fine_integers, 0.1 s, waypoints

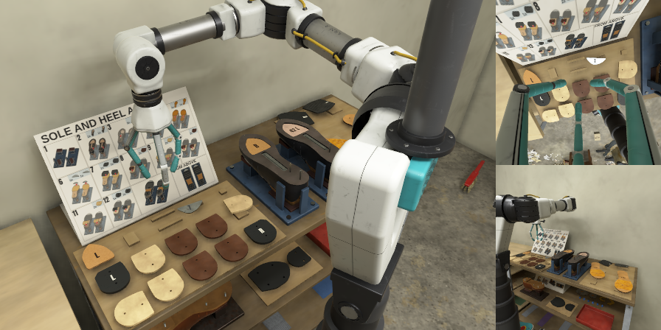R 513 -11 194, -1 0 -100, -91 -42 1, 56, tips 0 -35 200, 30 17 200, -30 17 200. Base. Camera -67 510 823, 42 -66 -62, -84 -54 0
51253,-1076,19374,26395,-16939,-85,5650,0,-3529,19972,2984,1706,19950,-2964,1722,19960,0,0,0

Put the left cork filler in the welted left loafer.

52996,2519,17195,26857,-16326,48,6761,0,-4043,19969,3497,2004,19943,-3484,2013,19954,3,54,1
